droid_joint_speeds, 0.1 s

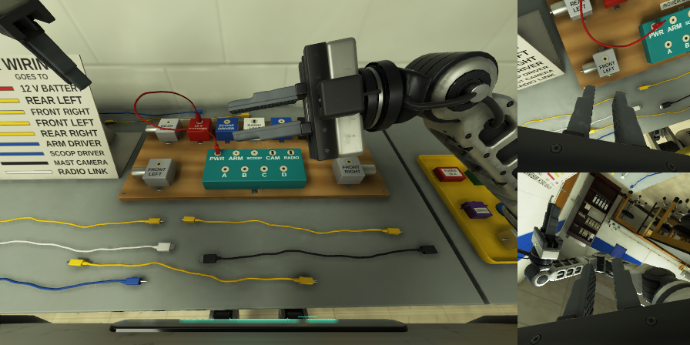R joints 46 44 -40 136 -75 44 -67, 291 19 310, -6 99 -16, -71 -16 -69, 21. L joints 128 65 -104 109 109 -94 13, 409 285 301, 16 -10 -98, -51 -86 0, 22. Torso joints 446. Base. Head 0 53. Camera 114 0 450, 60 0 -80, 0 -100 0

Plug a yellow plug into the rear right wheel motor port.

[0.03, -0.31, -0.59, -0.08, -0.90, -0.24, 1.06, 0.81, -0.06, 0.22, -0.14, 0.21, -0.13, -0.22, 0.60, 0.80, 0.000, 0.000, 0.000, 0.00, 0.00, 0.00]
